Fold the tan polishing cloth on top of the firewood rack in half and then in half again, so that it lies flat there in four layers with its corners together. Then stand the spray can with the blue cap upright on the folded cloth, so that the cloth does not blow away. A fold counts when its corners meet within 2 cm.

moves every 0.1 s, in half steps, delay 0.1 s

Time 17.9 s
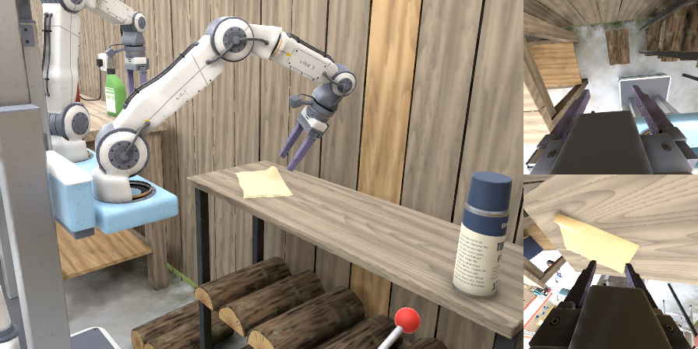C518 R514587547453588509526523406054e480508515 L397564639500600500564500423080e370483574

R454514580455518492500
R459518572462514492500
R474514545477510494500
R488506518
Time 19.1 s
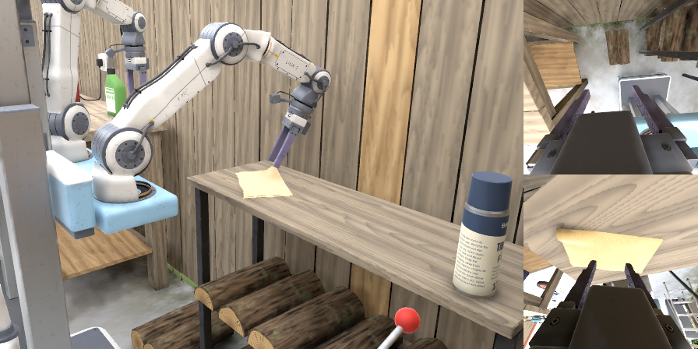C518 R509594560457590492518500402054e477511527 L397564640500600500564500423080e370483574

R514560507
R507546504
R502534501
R500528500
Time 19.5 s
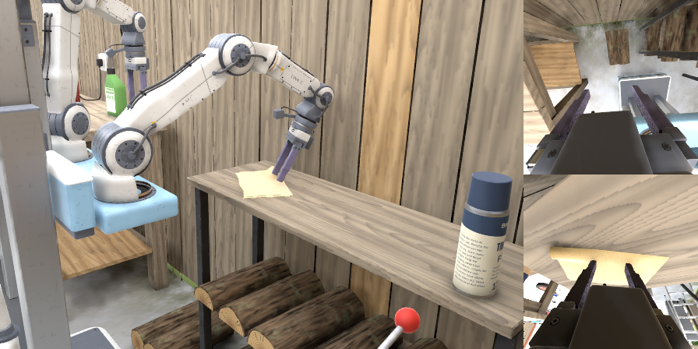C518 R511603561457590492518500402054e481517529 L397564639500600500564500423080e370483574

R500520500
hold
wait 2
R500508500500500500490
hold
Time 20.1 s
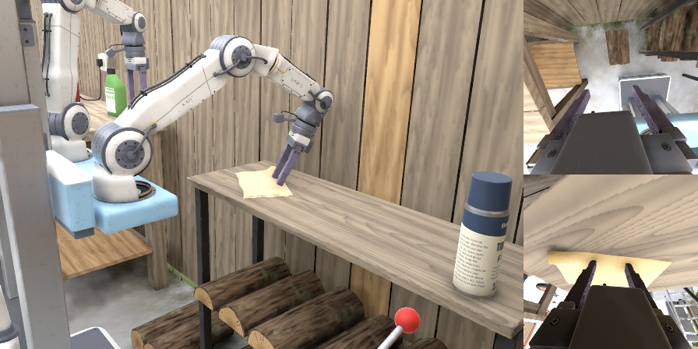C518 R511605561457590492518500402054e482518529 L397564639500600500564500423080e370483574

hold
hold
R500508500500500500490
R500508500500500500490
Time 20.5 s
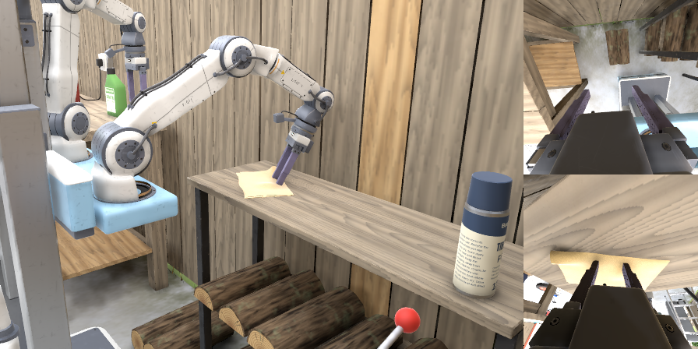C518 R511605561457590492518500402044e482518529 L397564639500600500564500423080e370483574

R500508500500500500497
hold
hold
hold
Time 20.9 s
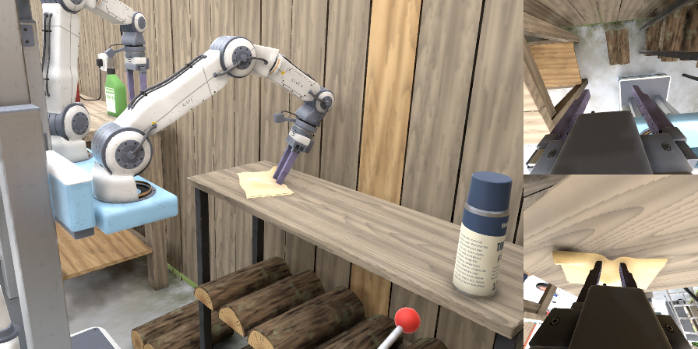C518 R511605561457590492518500402033e482518530 L397564639500600500564500423080e370483574

R498508499500500500490
hold
R498508499500500500497
hold
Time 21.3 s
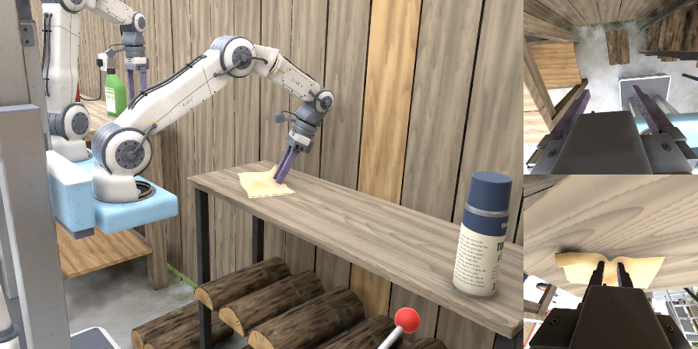C518 R511605561457590492518500402021e482518530 L397564639500600500564500423080e370483574

R498508499500500500490
hold
R498508499500500500497
hold
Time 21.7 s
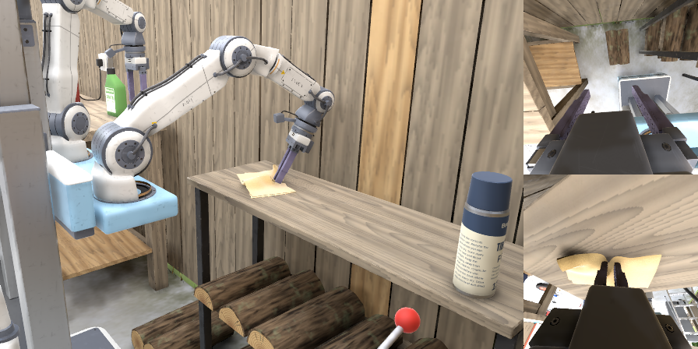C518 R511605561457590492518500402008e482518529 L397564639500600500564500423080e370483574

R499508502500500500495
hold
hold
hold
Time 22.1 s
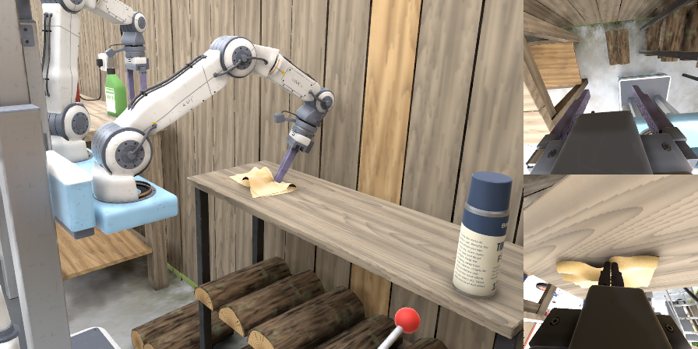C518 R511605561456590492518500402002e482519529 L397564639500600500564500423080e370483574

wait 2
R499508502501500498509
hold
R499508497
hold
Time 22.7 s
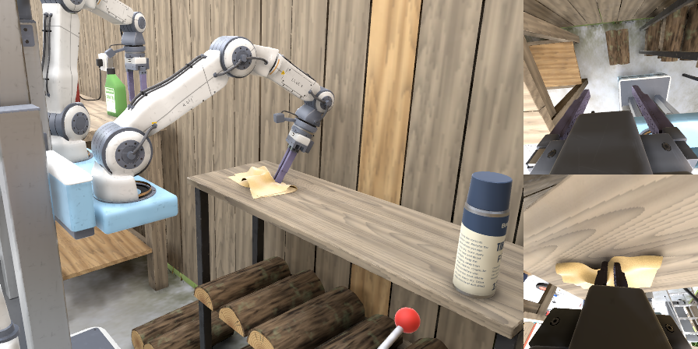C518 R511605561457590492518500402011e482518530 L397564639500600500564500423080e370483574

R499508497500500500511
hold
hold
hold
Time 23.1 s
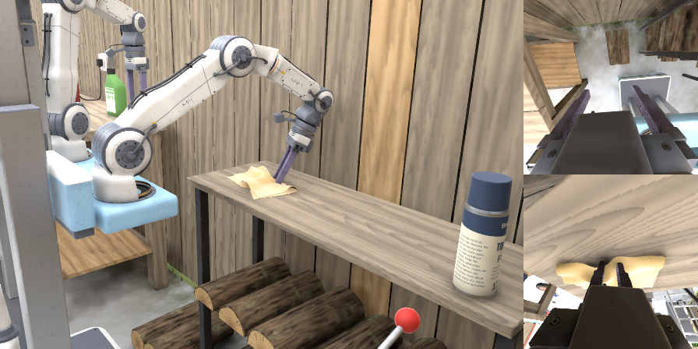C518 R511605561457590492518500402021e482518530 L397564640500600500564500423080e370483574

R499508497498500499512
hold
hold
hold
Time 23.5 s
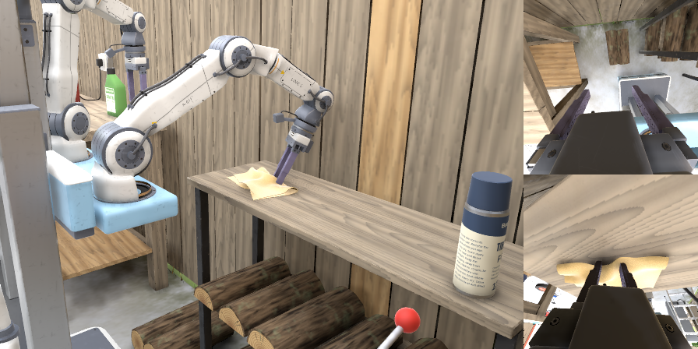C518 R511605561457590492518500402033e482518530 L397564639500600500564500423080e370483574

R498508499500500500511
hold
hold
hold
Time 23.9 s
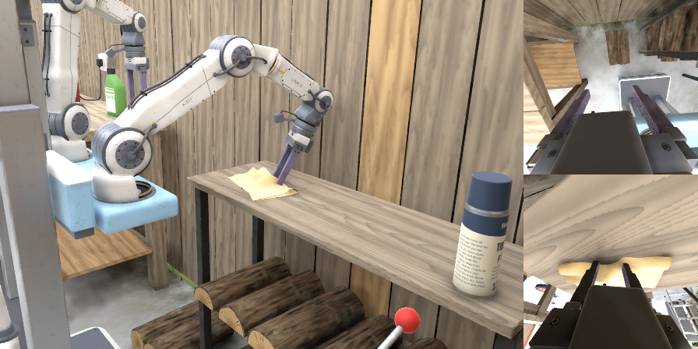C518 R511605561458590492518499402044e482518530 L397564639500600500564500423080e370483574

R499508497502500501511
hold
hold
hold
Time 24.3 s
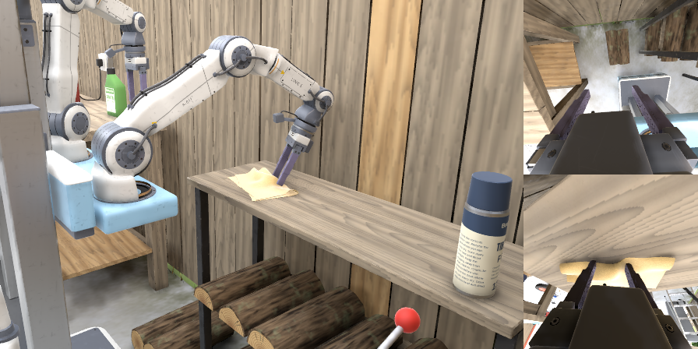C518 R511605561457590492518500402054e482518530 L397564639500600500564500423080e370483574

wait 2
R498482499
R498454499
R500428500
R500420500
R500444500
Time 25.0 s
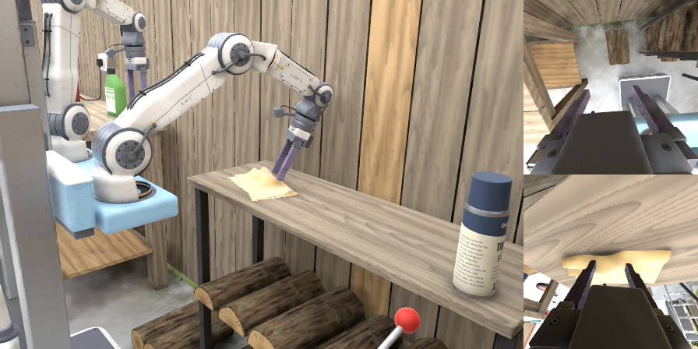C518 R511598561457590492518500402055e480515528 L397564639500600500564500423080e370483574

R500468500
hold
hold
hold
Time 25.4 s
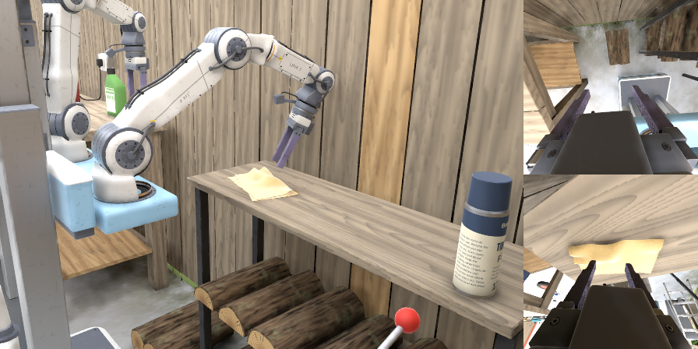C518 R511592561457590492518500402055e479514528 L397564640500600500564500423080e370483574

hold
R489500509496514495500
R481500518494528491496
R471500526493540486500
R472500527493544486500
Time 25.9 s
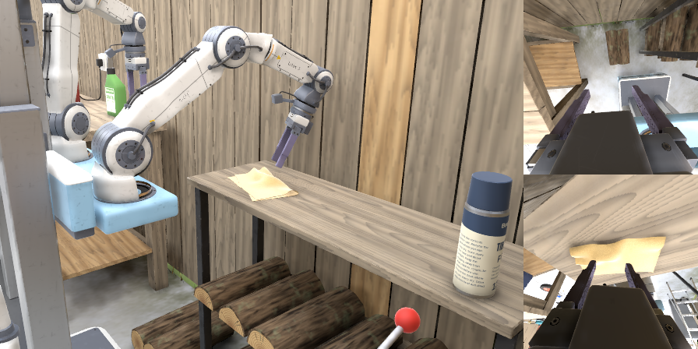C518 R510592562458591493512498401051e478512528 L397564640500600500564500423080e370483574

R472500527493546486500
R473502525493546486496
R474502524491546484500
R477504523491544484500
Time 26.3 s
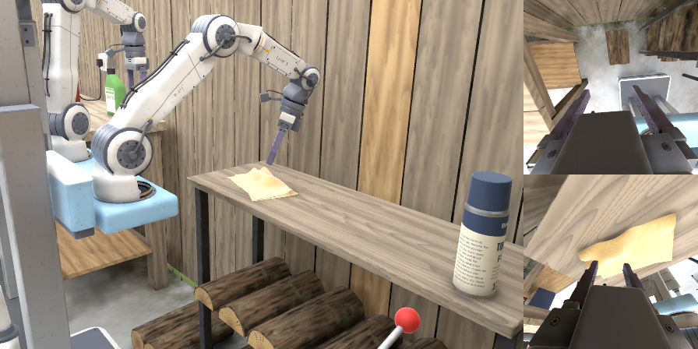C518 R505593567465594499486494401047e472506527 L397564639500600500564500423080e370483574

R479504520491544484500
R479506520493544486496
R481506518494546484500
R482508517494546484500
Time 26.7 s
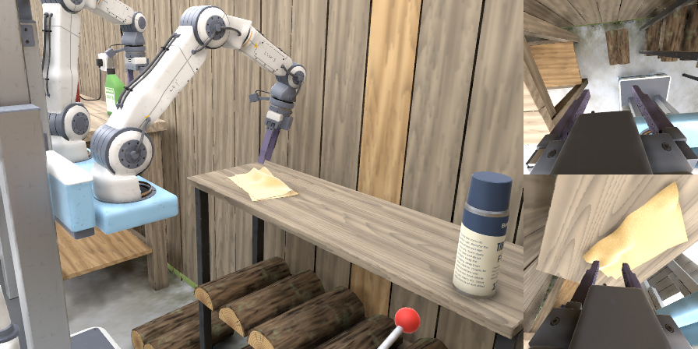C518 R501594571475597502458491410043e465501526 L397564639500600500564500423080e370483574

R484510516491546484500
R486512514491544484497
R488512511491544484500
R489512509493544486500
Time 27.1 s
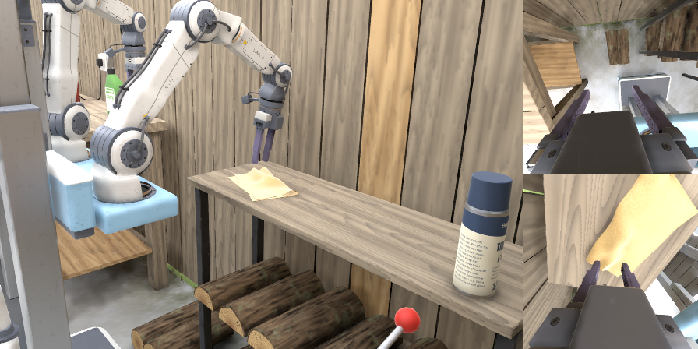C518 R499595573484599503438492422040e461499526 L397564640500600500564500423080e370483574

R490514508493546486500
R492518509493546486500
R493524507493542486500
R494528506493538486500
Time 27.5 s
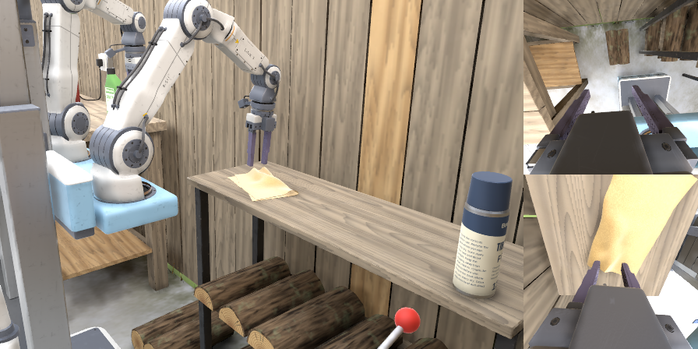C518 R497597574493600502419495441040e458497527 L397564640500600500564500423080e370483574

R495530504495526489500
R497528501
R500524500
R500522500
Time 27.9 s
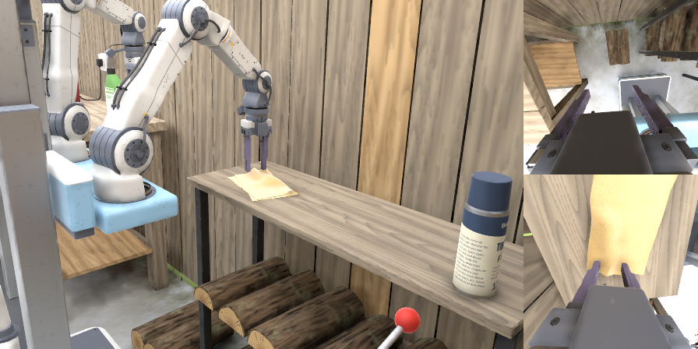C518 R496602575499600499410499456040e456498529 L397564640500600500564500423080e370483574

R500522500
R500520500
R500514500
hold
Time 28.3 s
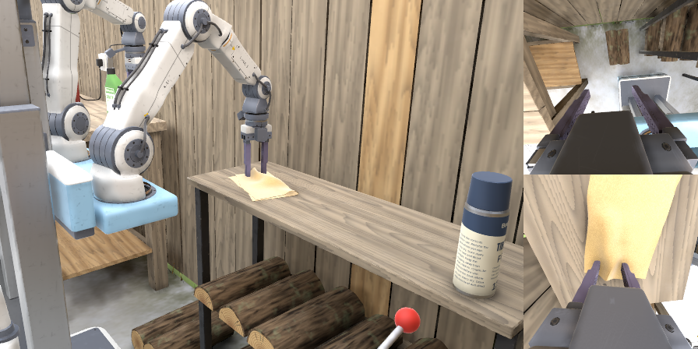C518 R496606575499600499410499456040e457499530 L397564640500600500564500423080e370483574

hold
R498506499
R497506498499500502504
R495504497
R495504497499500502505
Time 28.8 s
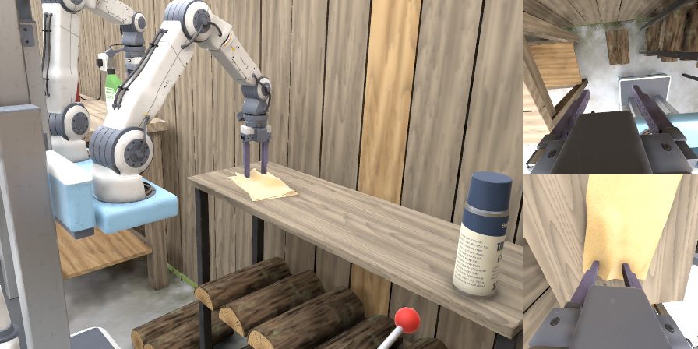C518 R496606575500600499410499456043e457499530 L397564639500600500564500423080e370483574

R493504496
R494506498500500500504
R492506497
R492506497500500500504
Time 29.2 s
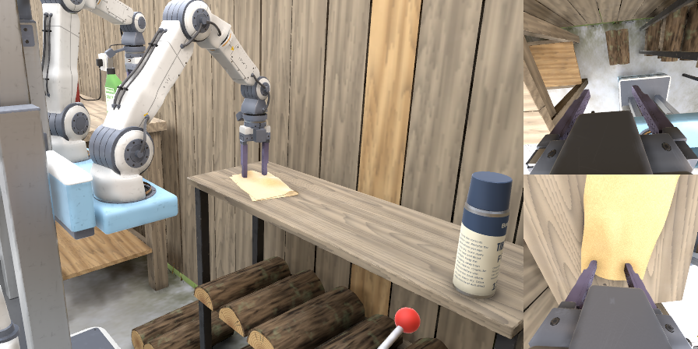C518 R495606575500600500410500457052e457499530 L397564639500600500564500423080e370483574

R491504496
R493504496499500502504
R493504496
hold
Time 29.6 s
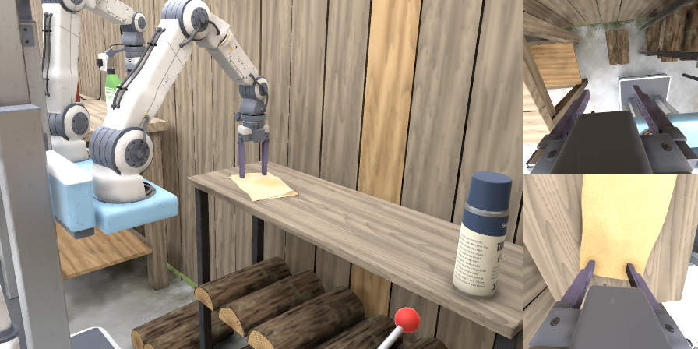C518 R494606574500600500410500457059e456498530 L397564639500600500564500423080e370483574

hold
R497494498
R497482498499498502500
R498474499499484502500
R500470500502468501500
R502472497500456500500
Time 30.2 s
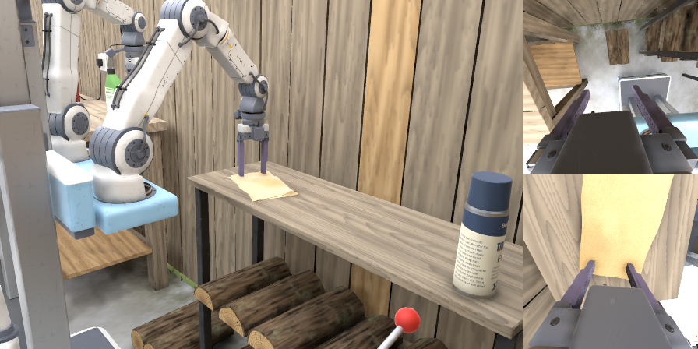C518 R494604574499600499411499455060e456497529 L397564639500600500564500423080e370483574

R503474495500452500500
R504476493500450500500
R504478493500450500497
R504480491500450500500
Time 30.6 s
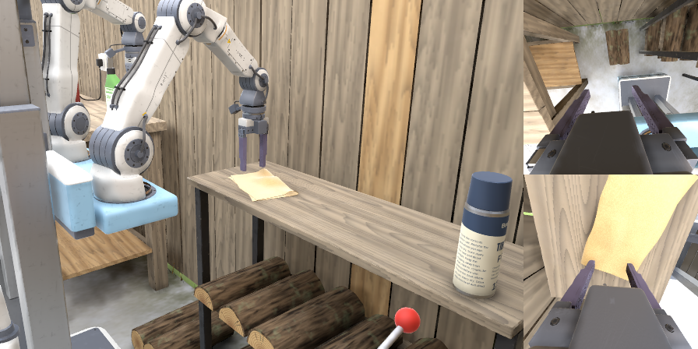C518 R494599573499600499428499431058e454496527 L397564640500600500564500423080e370483574

R506480487500450500500
R507482486500452500500
R508484484500452500500
R508486484500450500500
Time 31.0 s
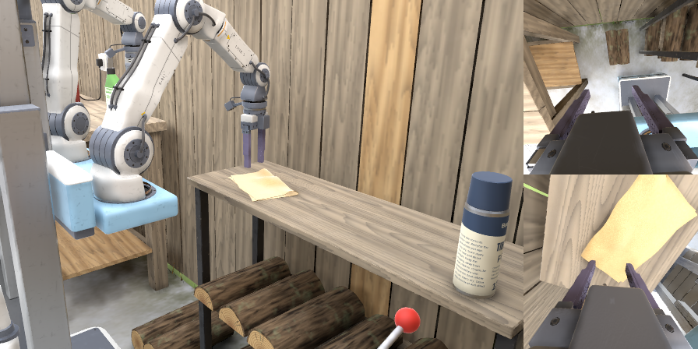C518 R495596572500600499447499415057e454495525 L397564639500600500564500423080e370483574

R511486481500450500497
R510488478500450500500
R511488476500452500500
R512490474500450500500
